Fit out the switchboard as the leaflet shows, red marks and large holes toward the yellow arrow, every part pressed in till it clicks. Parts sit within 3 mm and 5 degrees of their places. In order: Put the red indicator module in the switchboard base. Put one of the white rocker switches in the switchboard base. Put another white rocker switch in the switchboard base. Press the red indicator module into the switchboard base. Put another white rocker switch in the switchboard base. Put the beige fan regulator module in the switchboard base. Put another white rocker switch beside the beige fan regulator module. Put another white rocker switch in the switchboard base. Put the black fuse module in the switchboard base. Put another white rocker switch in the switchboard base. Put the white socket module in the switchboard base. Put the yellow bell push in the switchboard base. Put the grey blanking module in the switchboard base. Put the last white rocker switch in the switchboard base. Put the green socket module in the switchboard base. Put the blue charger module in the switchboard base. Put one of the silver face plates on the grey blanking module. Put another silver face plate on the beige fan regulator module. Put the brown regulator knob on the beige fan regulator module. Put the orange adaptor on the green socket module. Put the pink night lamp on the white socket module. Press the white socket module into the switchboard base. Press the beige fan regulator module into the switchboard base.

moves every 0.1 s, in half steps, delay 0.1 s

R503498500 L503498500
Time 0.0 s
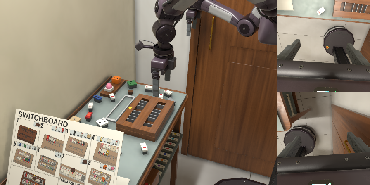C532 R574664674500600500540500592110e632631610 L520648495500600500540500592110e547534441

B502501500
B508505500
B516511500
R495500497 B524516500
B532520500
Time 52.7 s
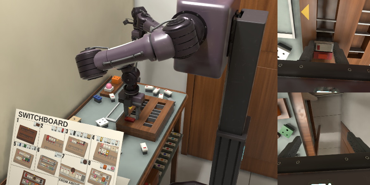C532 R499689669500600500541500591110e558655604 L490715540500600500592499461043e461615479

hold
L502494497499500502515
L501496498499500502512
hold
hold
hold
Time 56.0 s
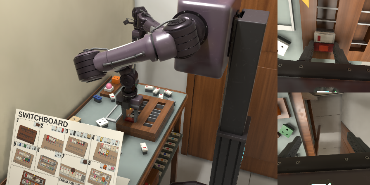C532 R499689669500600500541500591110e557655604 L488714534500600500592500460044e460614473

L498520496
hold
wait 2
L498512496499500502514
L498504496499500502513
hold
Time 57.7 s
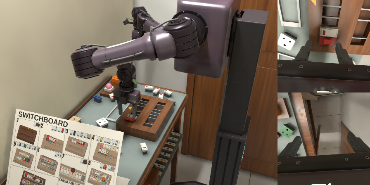C532 R499689669500600500541500591110e558655604 L481707535500600499592500460057e459609471

L419486503
L417486502
L423486504
L454490502
hold
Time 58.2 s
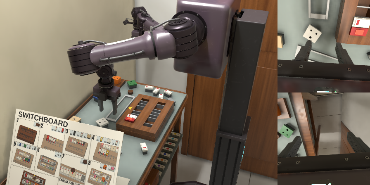C532 R499689669500600500541500591110e558655604 L462704536500600499592499460057e458605469

L500498497
hold
R502498494500498500497
R506502482500484500500
R509504467500470500493
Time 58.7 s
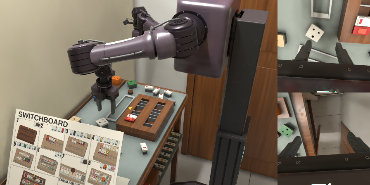C532 R500689667500600500536500593110e558656603 L462704536500600499592500460057e458605469

R511506461500466500500
R510506458500464500490
R512506459500464500500
R512506459500464500497
R511506461500464500500
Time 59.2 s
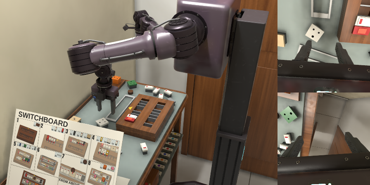C532 R502691657500600500502500600097e564660595 L462704536500600499592500460057e458605469

R511506461500464500496
R512506459500466500500
R512508459500466500497
R514508460500464500500
R512506462500464500497
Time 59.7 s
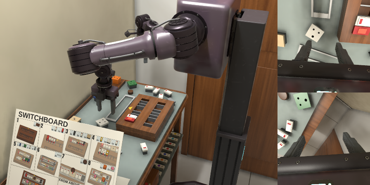C532 R505694647500600500469500595090e569663587 L462704536500600499592500460057e458605469

R512506462500464500500
R511506461500464500496
R511506461500464500500
R512506459497466500497
R512506459498466499500
